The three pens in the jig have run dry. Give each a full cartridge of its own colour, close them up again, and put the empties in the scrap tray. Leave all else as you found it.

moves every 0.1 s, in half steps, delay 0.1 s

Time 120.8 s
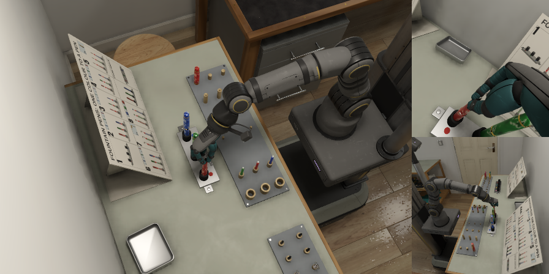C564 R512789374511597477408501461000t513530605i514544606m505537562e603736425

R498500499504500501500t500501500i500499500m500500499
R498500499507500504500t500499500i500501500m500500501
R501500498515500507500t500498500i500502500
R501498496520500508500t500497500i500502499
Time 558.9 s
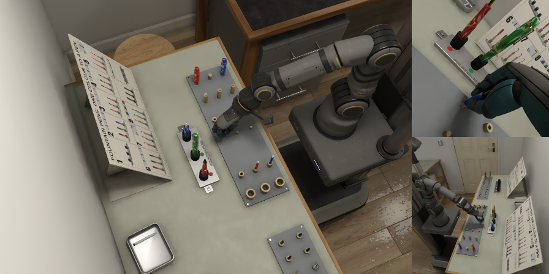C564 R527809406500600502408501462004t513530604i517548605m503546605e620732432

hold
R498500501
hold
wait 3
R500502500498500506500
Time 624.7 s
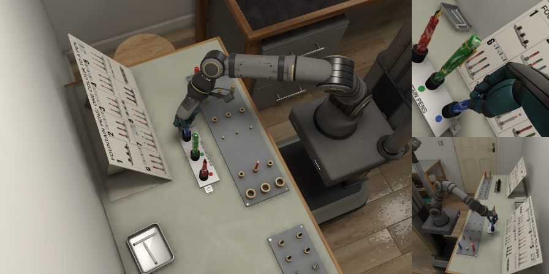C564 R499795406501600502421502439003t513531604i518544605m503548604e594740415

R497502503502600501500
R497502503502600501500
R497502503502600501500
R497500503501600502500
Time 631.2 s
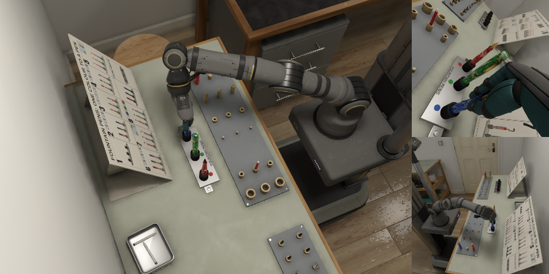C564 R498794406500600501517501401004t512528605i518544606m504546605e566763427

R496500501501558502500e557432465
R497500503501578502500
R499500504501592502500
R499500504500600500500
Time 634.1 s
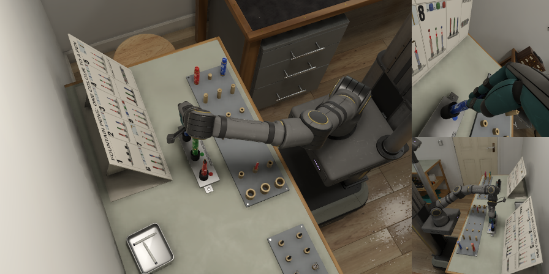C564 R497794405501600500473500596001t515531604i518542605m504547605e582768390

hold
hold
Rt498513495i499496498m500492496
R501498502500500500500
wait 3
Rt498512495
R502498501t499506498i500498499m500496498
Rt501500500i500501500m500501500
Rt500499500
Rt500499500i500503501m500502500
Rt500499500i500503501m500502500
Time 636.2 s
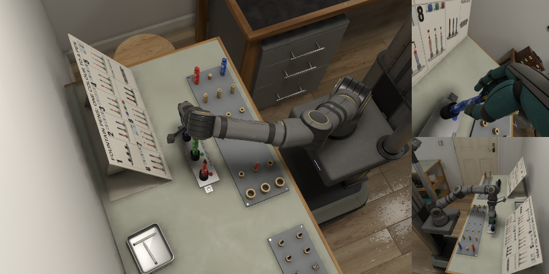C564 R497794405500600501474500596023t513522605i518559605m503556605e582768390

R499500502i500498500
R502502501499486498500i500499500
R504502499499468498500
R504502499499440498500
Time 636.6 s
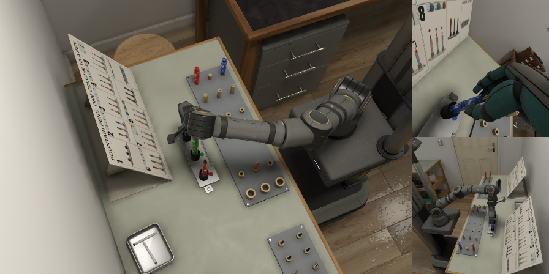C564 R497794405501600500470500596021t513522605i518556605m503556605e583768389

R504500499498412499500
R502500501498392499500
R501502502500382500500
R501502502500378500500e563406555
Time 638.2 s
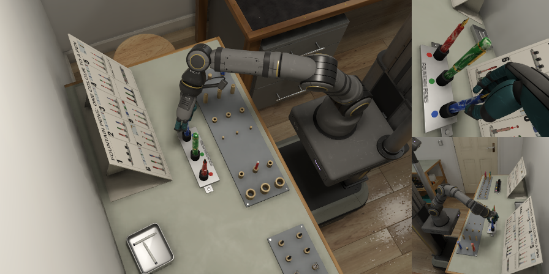C564 R498794406499600503464502407021t513522605i518556605m503556605e584746419

R501504504497406497500
R503504505497434497500
R503504505499462498500
hold
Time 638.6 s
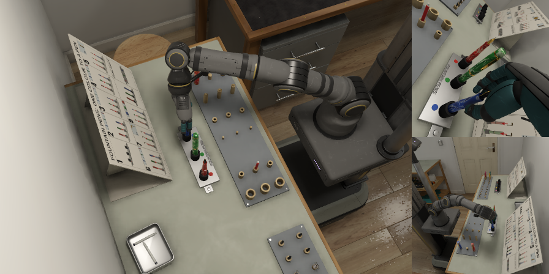C564 R497794406499600501513501401021t513522605i518556605m503556605e569760426

hold
hold
hold
Rt500501500m500499500
Rt500505500i500495500m500495500
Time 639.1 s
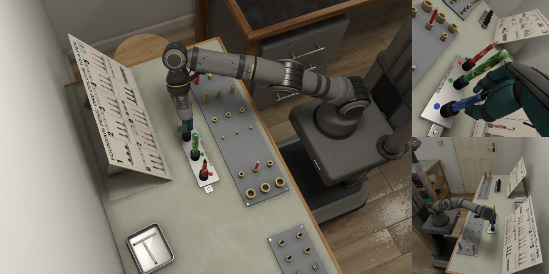C564 R497795406499600501517501401021t513522605i518556605m503556605e566763427

hold
Rt500505500i500495500m500494500
Rt500505500i500495500m500494500
Rt500505500i500495500m500494500
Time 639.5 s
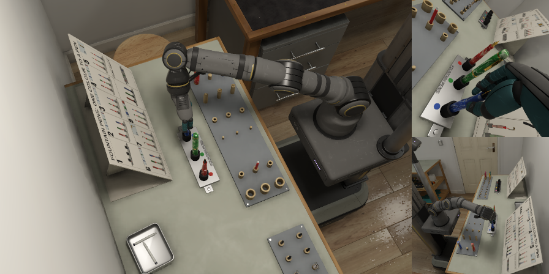C564 R497795406499600501517501401011t513527605i518551605m503550606e566763427

Rt499500500i500495500m500494500
Rt500502499i500498499
Rt500508498i499496498m501499499
Rt501514496i499493497m501499498
Rt501512496
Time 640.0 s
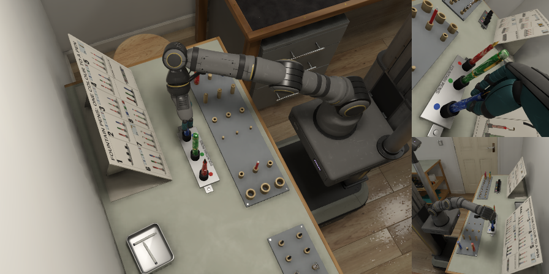C564 R497795406499600501517501401006t513529605i518549605m503545606e566763427

hold
Rm500497499
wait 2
R500498500500516500500
R500498500500534500500
R502498501500558500500e561426464
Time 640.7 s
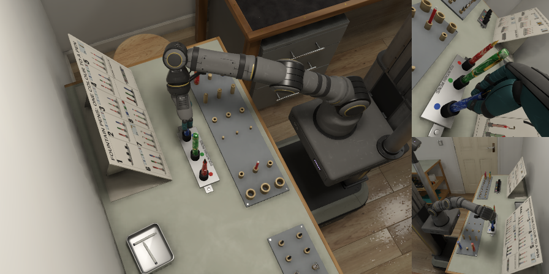C564 R497795406500600501514501401005t513529604i518549605m503546605e567763427

R502498501500578500500
R502498501500592500500
R502498501500598500500t502513496i500493497m500497498
R502498501502602501500t503514495i500492497
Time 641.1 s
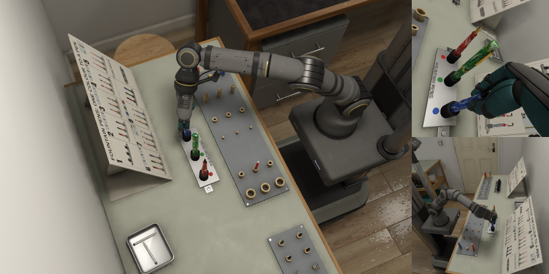C564 R498795406500600501473501404005t512529604i518548605m503545605e577751422

R500498500502602501500t503515495
R500498500501602502500i499492497
R500498500499602502500t504514495
R500498500499602502500e567478466
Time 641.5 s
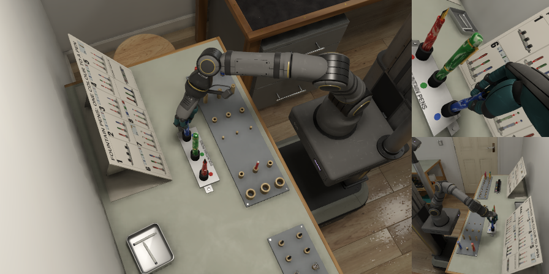C564 R498795406501600502427502432004t512530604i519548605m503546605e590741418

R500498500500602500500
R500498500502602501500
R498498499502602501500
R498496499501602502500
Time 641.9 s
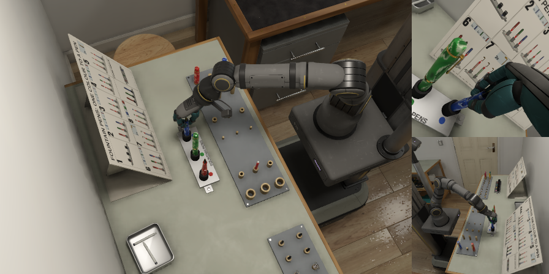C564 R499795406502600501402503481004t513531604i519549605m503546605e599739412

R498496499501602502500e509558394
R498496499503602503500t503512496i498490496m501496498
R499496498503602503500
R497496497504602501500t503510497i499491497m500497499
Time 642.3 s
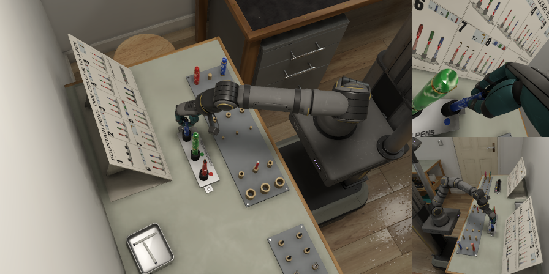C564 R498795406502600500406502535004t513531604i518549605m503546605e601746397

R497498497502602501500t502510497i499492497
R498498499502602501500
R498500501502600501500t503511497i499491497
R499500502502586501500t503512496i500490497
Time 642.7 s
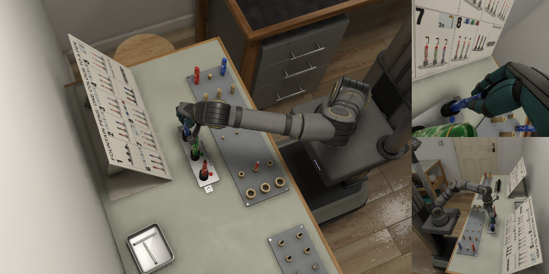C564 R498795405502600500439501579004t513530604i517549605m503546605e595759387

R499500502502568501500t503513495i500489496m501496498
R499500502500544500500t503514495i499489496
hold
hold
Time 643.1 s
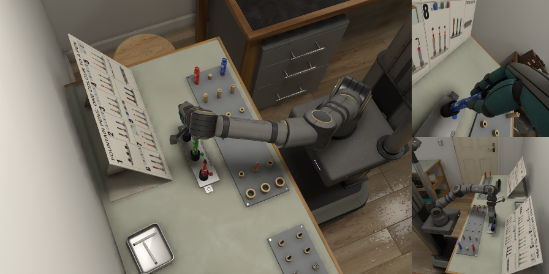C564 R498795405501600500471500596003t514531604i519548606m503546605e584767389

Rt502511496i499491496
R499498502t502510497i499491497m500497499
R499498502500500500500t502509497i499492497
Rt501507498i499494498m500498499
Rt500503499i500498499m500499499
Rt500499500i500501500m500501500
Ri500501500m500502500
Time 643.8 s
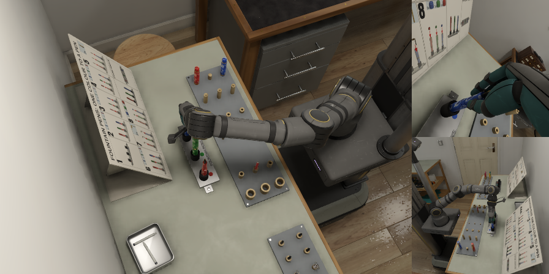C564 R498795405502600500473500596005t513530605i519549606m503546605e583767390

Rt500499500i500502500m500502500
Rt500498500i500502500m500503500
Rt500494500i500506500m500508500
Rt500494500i499505500m501508500
Rt500496500
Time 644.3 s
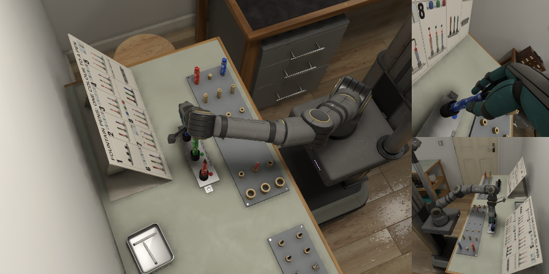C564 R498794405502600500473500596015t513525605i519554606m503552605e583767390

hold
Rm500501500
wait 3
R499500502500496500500
R499500502500482500500
R500500500500460500500e540482479
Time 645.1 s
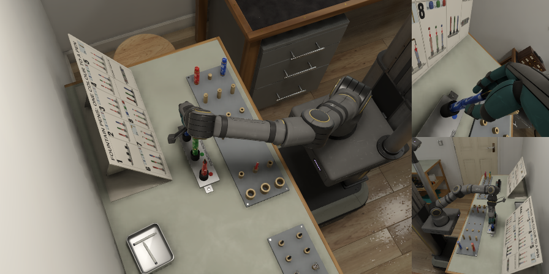C564 R498795405502600500472500596021t513523605i518556606m504556605e583767390

R500498500498430499500
R500498500498404499500
R502500501500388500500
R504502501500380500500
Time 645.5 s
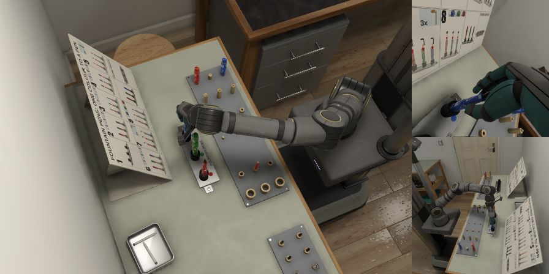C564 R498794405502600499445502583021t513523605i518556606m504556605e591762387

R504502501499378502500e559404568
R501500502500376500500
R501500502499376502500
R499498504499376502500
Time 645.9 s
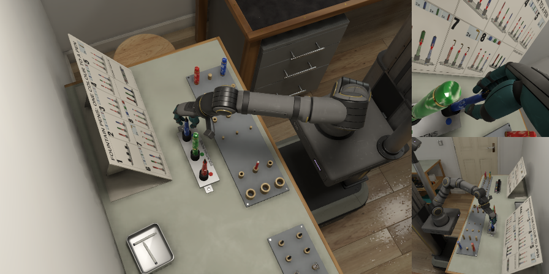C564 R499795406503600500405502532021t513523605i518556606m504556605e601747395

R499494502499376502500
R499492502499376504500
R499490502497376503500e442506560
R499492504498374501500
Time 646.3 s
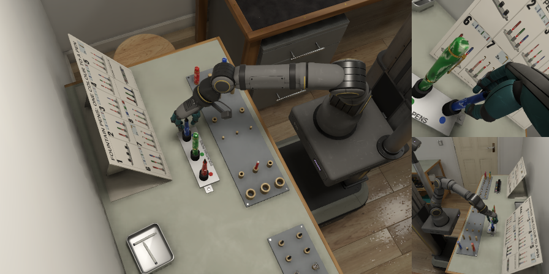C564 R499795406502600502406503467021t513523605i518556606m504556605e599739413

R499496504496374501500
R497498503496374499500
R497500503496374499500
R497502503496378499500
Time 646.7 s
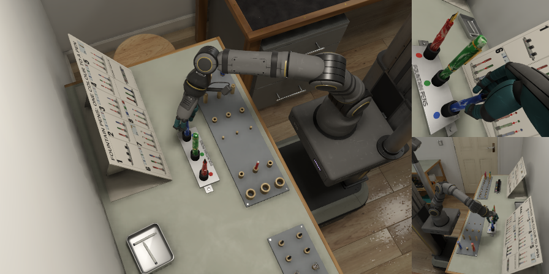C564 R498794406500600503447502415021t513523605i518556606m504556605e586744419

R499504504497394497500
R500506506497416497500
R503504505499446498500
R503504505499470498500
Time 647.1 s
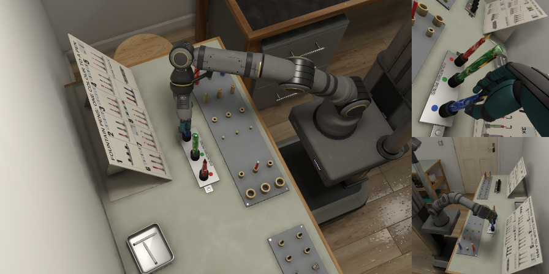C564 R497794406499600502504502400021t513523605i518556606m504556605e570758425

hold
hold
hold
hold
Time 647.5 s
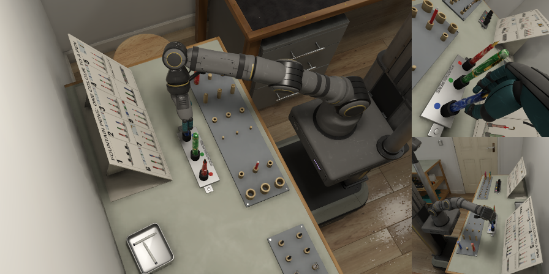C564 R497795407499600501517501402021t513523605i518556606m504556605e566764428

Rt500504500i500496500m500497500
Rt500506500i500494500m500495500
Ri500493500m500495500
Rt499505500i500493500m500495500
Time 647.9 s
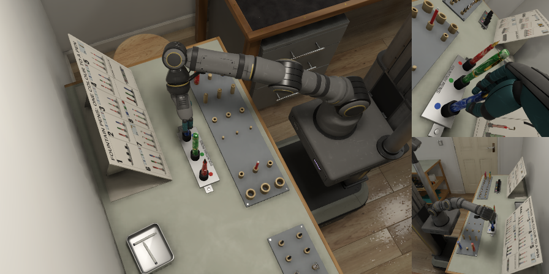C564 R497795407500600501517501402013t513527605i518552606m504553605e566764428

Rt499505500i500493500m500495500
Rt500503500i500499499m500495500
Rt500500499m500495500
Rt500504499i499495499m500499500
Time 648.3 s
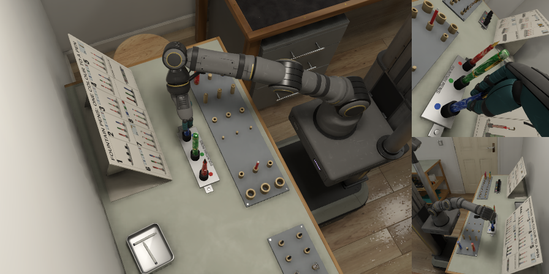C564 R498795407500600501517501402007t513529605i518549606m504548606e566764428

Rt501509498i499489498m500499499
Rt501513496i499487496m500498498
Ri499488496m500497498
hold
Rt501513496
R498500499500504500500t502515495i499487495m500496498
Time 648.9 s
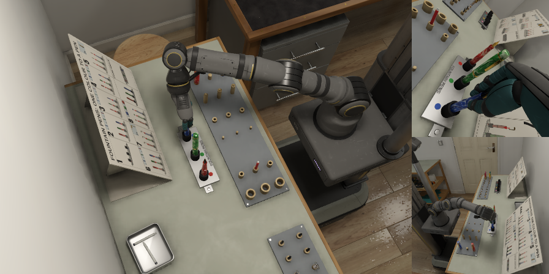C564 R498795407500600501517501402005t512530605i518548607m503547605e566764428

R498498499500516500500i499486495
R498498499500532500500
R500498500502558501500t502513496i498488496m501497499
R502498501502578501500t502512496i497489496m501499499e579414461
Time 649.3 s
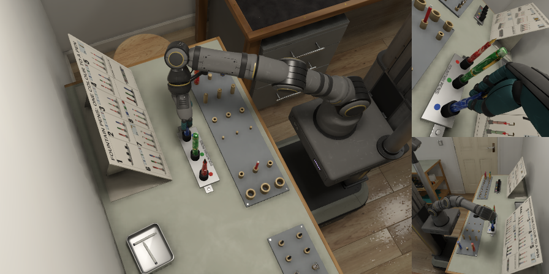C564 R497795407500600501507501400003t512530605i520547607m503546605e568761427

R502498501501592502500t502513495i497488495m500498499
R501498502499598502500t502512496i498489496m500498499
R499498502499600502500t502514495i499489496
R499498502500602500500t503516495
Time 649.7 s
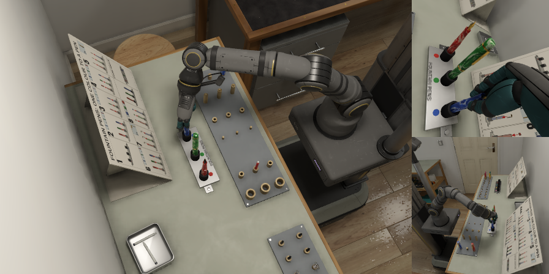C564 R498795406500600501460501408004t511530605i518547606m503546605e581748421

R499498502500602500500i499488495m500497498
R499498502500602500500t503512496i499490496m500498499e573468472
R499498502501600502500t504512496m500497499
R498498501501600502500t504511497
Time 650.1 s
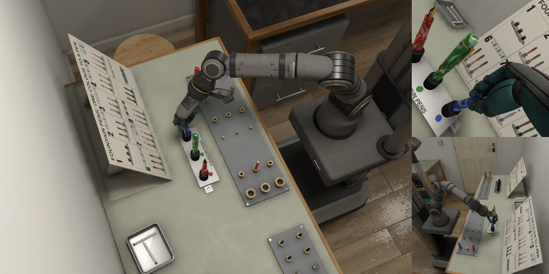C564 R498795406502600501418502443003t511531605i519546606m503547605e593740418

R498500501502600501500t505511497
R498500501500602500500e530520421
R498498501499602502500
R498496499501602502500t504512496i497489496
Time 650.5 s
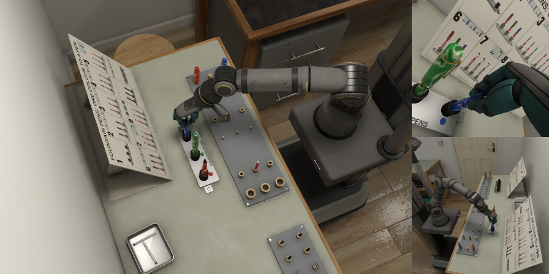C564 R498795406503600501400503494003t512531605i520547606m503546605e601740410

R498496499501602502500t504514495i497488495
R498498499502602501500t504515495i498487495m501497499
R500500500502602501500t504513495i499488495
R500500500502602501500t504511496i498490496m500498499
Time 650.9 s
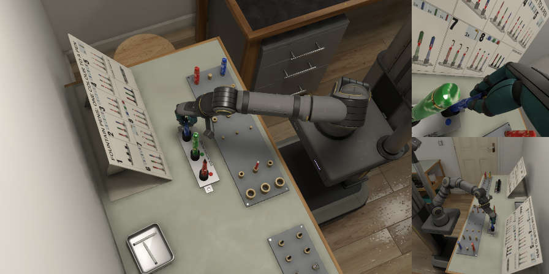C564 R498794406502600500412502547003t512531605i519547606m503547605e601749394

R500500500502602501500
R498500501502600501500t504512496i498489496
R499500502502586501500t504513495m501497498
R500500500502570501500t503515495i499487495
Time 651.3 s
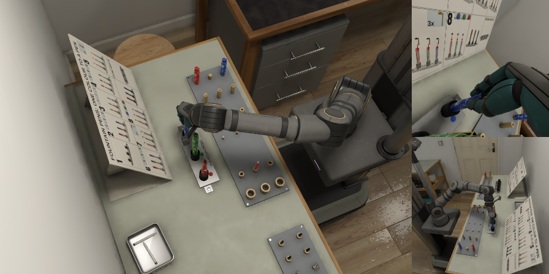C564 R498794405502600500450501586004t513530605i518547606m503547605e592761388

R502500501500544500500i498487495m501496498
hold
Rt504511497i498489496m500497499
hold
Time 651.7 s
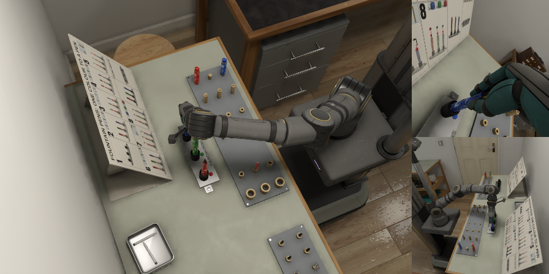C564 R498795405501600500472500596004t512531605i518547607m504547605e584766390

Rt503511496
Rt503513495i499487495
R500498500500500500500t502510497i499490497
Rt501503499i500497499m500499499
Rt500499500i499500500m500501500
Rt500498500i500501500
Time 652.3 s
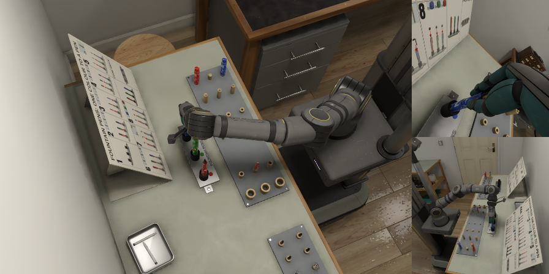C564 R498795405501600500473500596005t513530605i518549607m503547605e583767390

Rt500498500i499502500m500502500
Rt500498500i500502499m500503500
R499500502t500495500i499506499m500506500
Rt500494500i500509498m500509500
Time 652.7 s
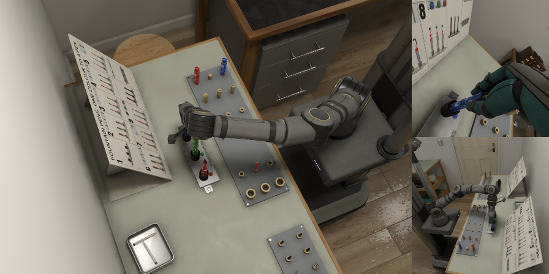C564 R498794405501600500473501596011t513528605i518552607m503550605e583767390

Ri500506499m500506500
Ri500502500m500502500
Ri500499500
Ri500498500
R499500502500498500500
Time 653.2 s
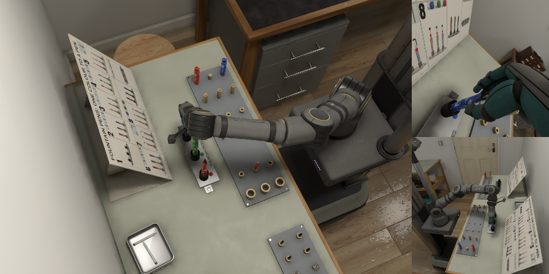C564 R498795405501600500473501596022t513522605i518557606m503556605e583767390

R501498502500482500500e519496487
R501498502500460500500
R502498501500430500500
R502498501500404500500
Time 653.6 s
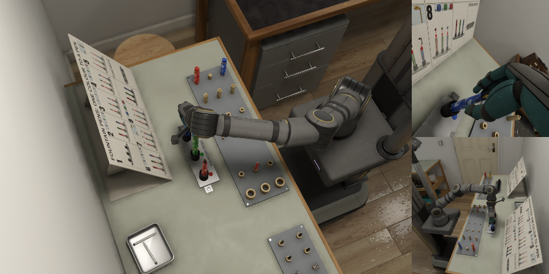C564 R498794405502600500461501592021t513522605i518556605m503556605e585766389

R501500502500388500500
R501502502500380500500
R501502502500378500500
R502502501500376500500e534406600
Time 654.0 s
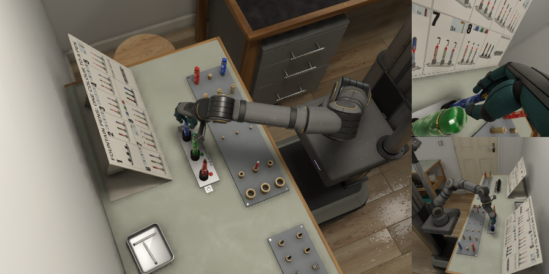C564 R498794406502600500416502555021t513522605i518556605m503556605e598754390

R500500500500376500500
R499500502499376502500
R499494504498376501500
R499492502497376503500
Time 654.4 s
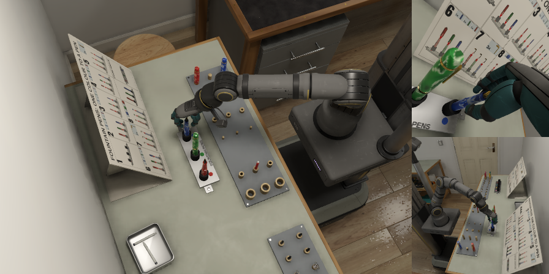C564 R498796406503600502400503491021t513522605i518556605m503556605e601741406

R498490501497374503500e441506557
R498492501497374503500
R498496501498374501500
R499498502496374499500
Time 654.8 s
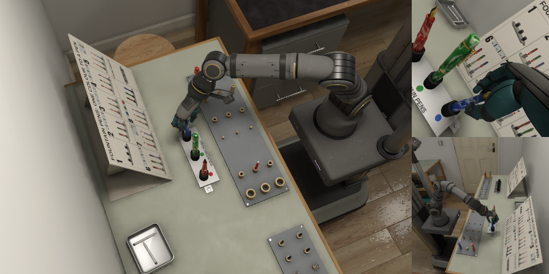C564 R498794406500600503428502431021t513522605i518556605m503556605e594740417

R499500504496374499500
R499500504497378497500
R500502506497394497500
R503502505497416497500
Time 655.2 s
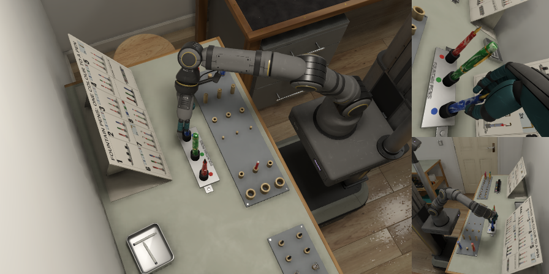C564 R497794406499600502486502401021t513522605i518556605m503556605e578750422

R503504505499446498500
R503502505
hold
hold
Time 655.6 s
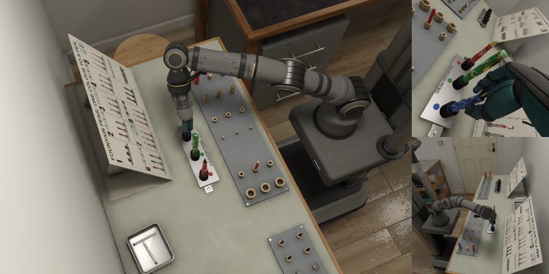C564 R498794406499600501516501401021t513522605i518556605m503556605e567762427

hold
hold
R500500500t500504500i500497500m500497500
Rt500506500i500495500m500495500
Rt500506500i500494500m500495500
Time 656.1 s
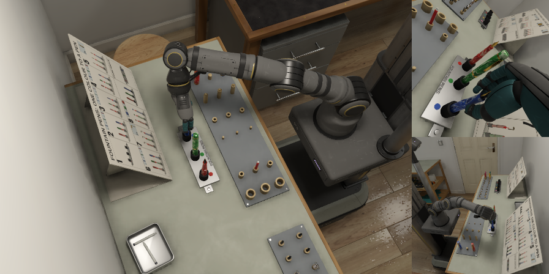C564 R498794406499600501517501401020t513523605i518556605m503556605e567762427

Rt500506500i500494500m500495500
Rt500506500i500494500m500495500
Rt500501500i500494500m500495500
Rt500500499i500499499m500495500
